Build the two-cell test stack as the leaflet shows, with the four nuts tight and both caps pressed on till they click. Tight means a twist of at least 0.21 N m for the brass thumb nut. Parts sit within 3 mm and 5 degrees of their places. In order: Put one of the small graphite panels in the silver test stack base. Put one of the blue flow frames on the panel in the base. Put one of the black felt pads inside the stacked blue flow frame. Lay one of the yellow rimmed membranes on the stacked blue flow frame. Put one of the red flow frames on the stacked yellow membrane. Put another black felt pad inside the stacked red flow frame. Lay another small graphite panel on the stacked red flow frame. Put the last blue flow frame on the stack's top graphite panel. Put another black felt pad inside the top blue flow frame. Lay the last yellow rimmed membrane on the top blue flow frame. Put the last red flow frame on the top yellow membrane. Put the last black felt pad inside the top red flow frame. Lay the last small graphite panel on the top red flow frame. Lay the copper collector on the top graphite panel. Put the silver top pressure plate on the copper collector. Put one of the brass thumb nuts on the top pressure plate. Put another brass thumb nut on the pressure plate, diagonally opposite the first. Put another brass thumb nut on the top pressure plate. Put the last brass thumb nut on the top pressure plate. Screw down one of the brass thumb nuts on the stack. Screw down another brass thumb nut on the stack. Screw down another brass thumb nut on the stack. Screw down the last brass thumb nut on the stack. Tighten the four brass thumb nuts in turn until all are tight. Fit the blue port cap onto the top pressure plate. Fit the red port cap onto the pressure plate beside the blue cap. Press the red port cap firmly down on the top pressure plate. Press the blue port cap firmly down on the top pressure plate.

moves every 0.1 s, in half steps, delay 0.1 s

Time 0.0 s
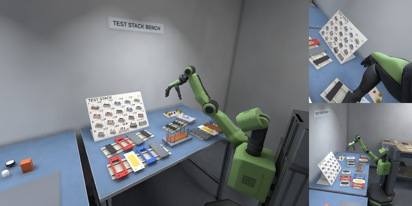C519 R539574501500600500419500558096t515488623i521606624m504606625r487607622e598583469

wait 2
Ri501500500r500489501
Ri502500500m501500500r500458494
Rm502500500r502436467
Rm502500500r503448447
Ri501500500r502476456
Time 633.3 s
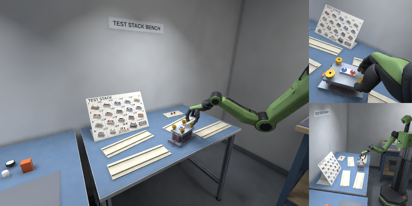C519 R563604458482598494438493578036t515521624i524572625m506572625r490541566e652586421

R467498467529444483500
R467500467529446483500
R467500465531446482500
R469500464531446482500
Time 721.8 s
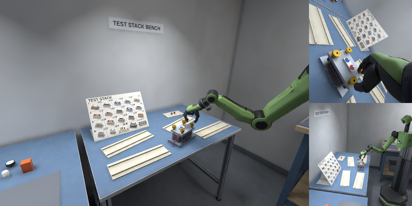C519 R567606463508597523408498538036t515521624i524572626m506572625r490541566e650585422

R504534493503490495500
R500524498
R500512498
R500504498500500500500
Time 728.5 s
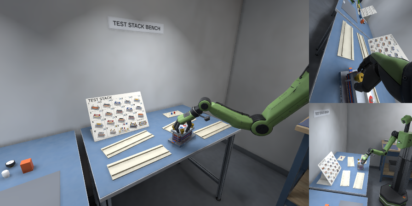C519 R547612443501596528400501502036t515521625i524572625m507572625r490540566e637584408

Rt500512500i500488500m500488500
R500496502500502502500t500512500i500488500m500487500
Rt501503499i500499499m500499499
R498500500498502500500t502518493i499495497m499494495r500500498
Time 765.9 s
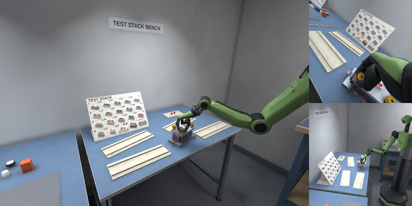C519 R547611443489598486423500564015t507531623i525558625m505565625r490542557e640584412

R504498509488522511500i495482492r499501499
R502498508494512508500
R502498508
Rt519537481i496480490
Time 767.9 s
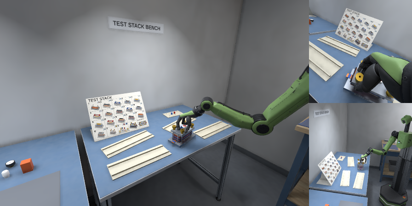C519 R547610444480596481432500574035t515522624i524572625m506572625r490540565e641585412

R486468511517478492500
R472478519531458484500
R464490523539448481500
R465496525541444480500
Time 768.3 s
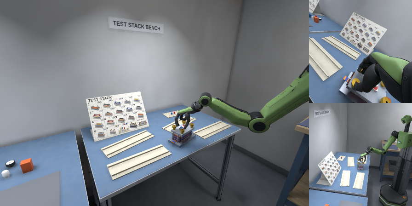C519 R544604447490599494418495557035t515522624i524572625m506572625r490540566e634580414

R469500524541444480500
R470502521539446481500
R477516518531456484500
R484530512522470491500
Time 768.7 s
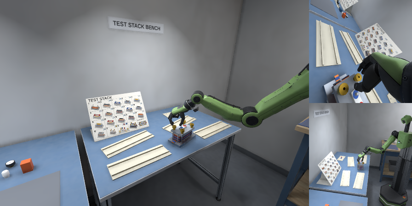C519 R537605453502598521402498519035t515522624i524572625m506572625r490540566e627574416

R491532506511484495500
R496524501
R500514500
hold
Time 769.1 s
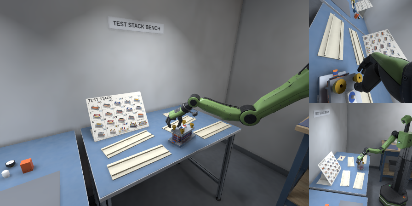C519 R536611455503596529400500509035t515522624i524572625m506572625r490540566e626574416

hold
hold
Rt500508500i500492500m500492500
Rt500512500i500488500m500488500
R502500500498502500500t500512500i500488500m500488500
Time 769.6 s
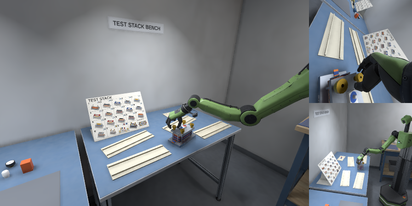C519 R536611455503596529400500509024t515527625i524566625m506566625r490540566e626574416

Rt500503499i499499499m500500499
R500500500t502516494i498495497m500494496r500500498
R500500500498502500500t504531486i497488494m500487492r500500497
R498498500496506501500t505537482i498483493m499482491
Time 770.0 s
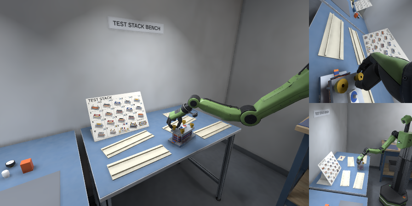C519 R536611455503596527401500511019t515530624i523563624m506564625r490540564e627574416

R499496502490512502500t504535484m499483492r500500497
R497496505484524504500t505536484i497482494m499481492r500500497
R497496505479532505500t505536483i497483494m500481491
R499496506477536507500r500500497
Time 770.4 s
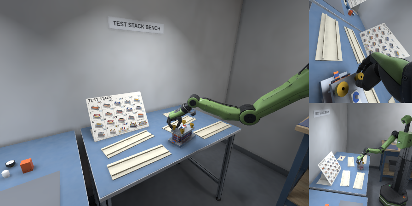C519 R536611455504599516403500526018t512530624i524561624m506564624r490540561e625573417

R500496508478536509500t508537482
R502496508478538509500i497485494r500501497
R502496508478538511500
R502496508478536513500
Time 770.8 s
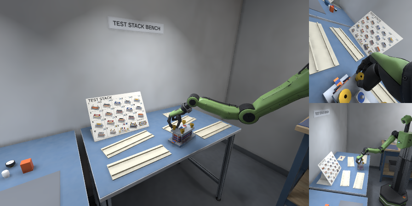C519 R536611455499600498414500551016t509531623i525560624m506564624r490541558e626573418

R504496507481536515500t514536483r500501498
R504498509479536517500
R506498509482536519500t518535483i495486494m499480491r500501499
R506498509485530516500
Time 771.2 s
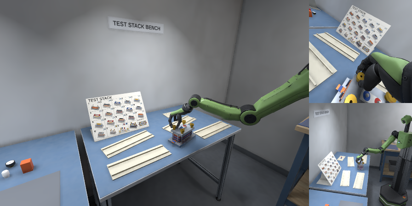C519 R536611455485598486430500571015t506533622i526559624m506565624r490542556e629575419

R506498509488522511500t520535483i495485493m499479491r500501500
R504498507493512506500
Rt520536482i497482492m498481491
hold
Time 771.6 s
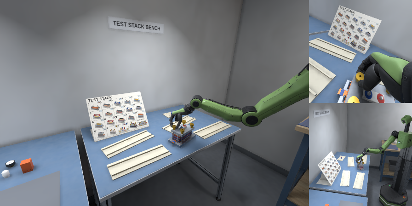C519 R536611456479596482437500577016t507532623i524562625m507564624r490543556e631576419

R503500503500502502500t521536482m498481491
hold
hold
Rt515528489i496485494m500487494
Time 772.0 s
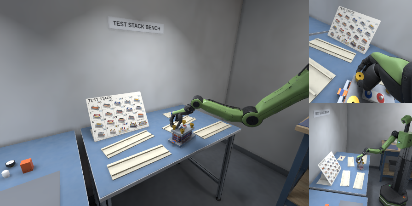C519 R537611456478596483437500577016t508532623i525562625m505563624r490543556e631577419

R499498502t506510497i498495498m500495498
Rt500499500i500501500m500501500
Rt500498500i500502500m500502500
Rt501497500i500504500m499503500
Rt501497500i500504500m499504500
Rt505492500i500507500m500507500r500498504
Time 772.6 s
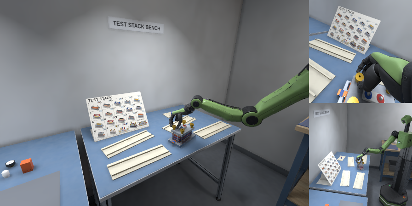C519 R536611456478596483437500578024t507527623i525566625m504567624r490543556e631576419

Rt507492501i499506500m501505500r500497506
Rt506495501m502503501r500498508
Rt503499501
Rt501501501r500500504
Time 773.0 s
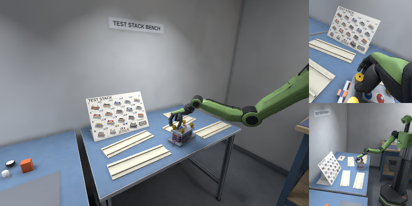C519 R536611456478596482437500578036t514521624i524571625m506572625r490540564e631576419

R502498500
R502494500t501501500i499500500
R500484500
R504474501501498498500t501500500
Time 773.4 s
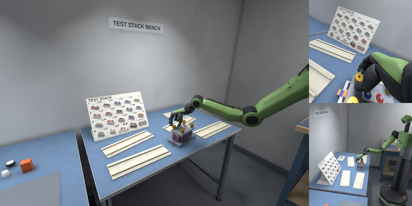C519 R537609456478596483437500578035t515522624i524572625m506572625r490540566e631576419

R530470505514484489500
R558474509528470481500
R577484511535460475500
R583494511537458473500
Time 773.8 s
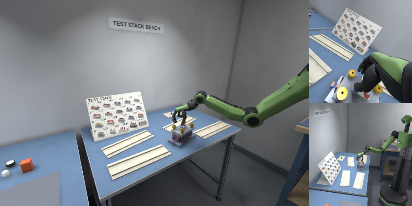C519 R548604459492600497423495564035t515521624i523572625m506572625r490540566e637580421

R582500509537458473500
R580506508535458473500
R561520506526468478500
R538532505515480486500
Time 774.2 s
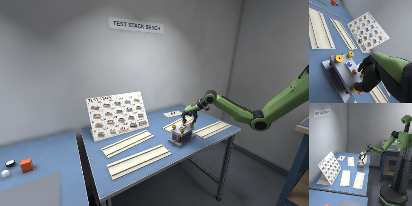C519 R565606461507597522408498538035t515521624i523572625m506572625r490540566e649585421

R517532502
R504524501501498498500
R500514500
hold
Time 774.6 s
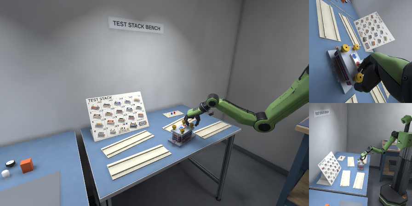C519 R567611462509596525406500534035t515521624i523571625m506572625r490540566e652586421

hold
Ri501501501
hold
R500500498500500500500
R498500499
Ri501502500
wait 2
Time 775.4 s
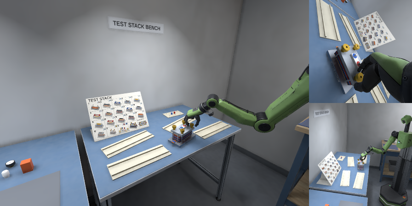C519 R567611462509596525406500535035t515521624i524571625m506572625r490540566e652586421

Rt500509500i500491500m500491500
Rt500512500i500488500m500488500
Rt500512500i500487500m500488500
Rt500499500i500494500m500497500
R500500500498502500500t501510497i499496498m500496497
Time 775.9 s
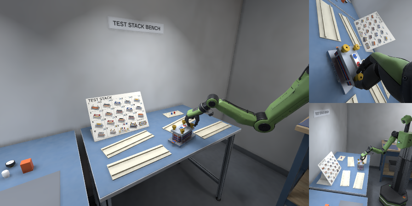C519 R567611462509596525406500534021t515526626i524562627m506563627r490540566e652586421

Rt503526491i498489495m499489494r500500498
R500500500496506501500t505539482i497483492m499483490r500500497
R500498502493514504500t505541481i497481492m499481491
R501498504485524508500i496481492m499480490r500500497
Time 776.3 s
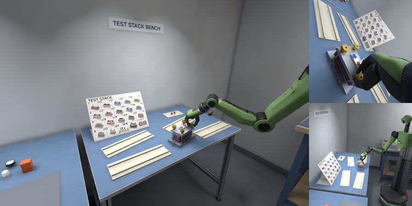C519 R567611462509597521408500540017t515529624i525560625m506563625r490540563e651586421

R499498504482532510500r500500497
R501498506480536513500
R504496507480538513500t508540481r500501497
R504498509481538515500
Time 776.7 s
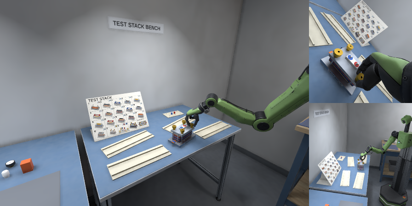C519 R567611462504600505421500562017t510529624i523559625m505564625r490540560e651585422

R506498509483538516500
R508498508484538518500t514540480i498485493r500501498
R510498508484538518500
R510498506485536522500
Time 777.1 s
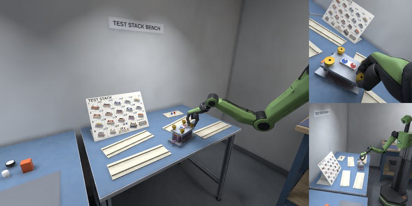C519 R567611462490599493441500580015t508531623i526558625m505564625r490542557e654586423

R506498507485534524500t516538482i494483493m500478490r500501499
R506498507489528521500
R506498507492520516500t519537482i494482492m500477489r500501499
hold
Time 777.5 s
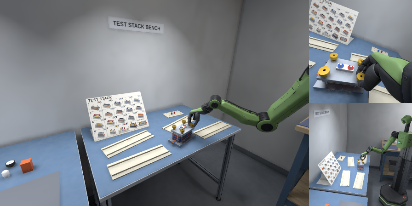C519 R567611462474596488457500590014t504532622i524558625m504564625r490543556e658587423

R506500507499506502500t522537482
hold
Rt521538481i495480490
Rt516529489i496485493m498482492
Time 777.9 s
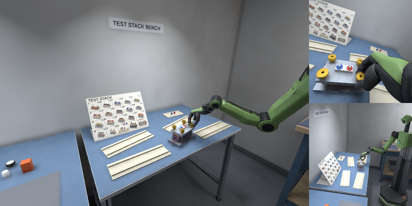C519 R568611462473596488458500591015t507532623i526559625m508564625r490543556e659587423

R503498503t506510498i497495498m499494498
Rt498499499i497502500m500501500
Rt499498499i499502500m500502500
Rt500497500i500504500m500503500
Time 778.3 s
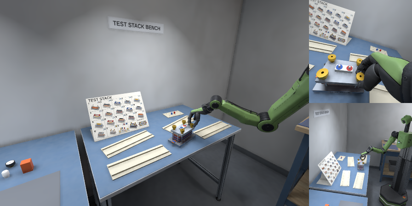C519 R567611462473595488459500591020t506529623i527562626m508566625r490543556e659587423

Rt500497500i499503500m500504500
Rt504491501i498512500m500509500r500498504
R500500498500500500500t506493501i498510500m499505500r500499505
R498500499t507496501i498507500m499502500r500499505
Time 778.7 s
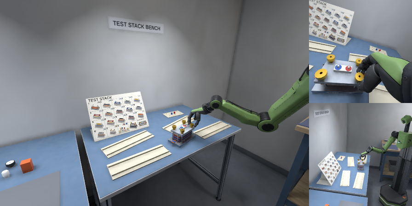C519 R568611463473595488459500591035t510522624i525571626m507573625r490542559e659587424

Ri499501500r500499506
hold
R500498500t502500501r500499504
R502492500
